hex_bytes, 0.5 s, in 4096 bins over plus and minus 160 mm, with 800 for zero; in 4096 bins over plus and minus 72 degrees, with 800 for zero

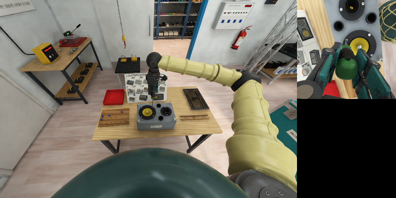R 32 492 515, 1 100 0, -45 0 -89, 31. Base. Head -5 48. Camera 817, 0 74 67, 100 0 0

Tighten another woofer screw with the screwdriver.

7F4802863803809A54FFF800800800800800
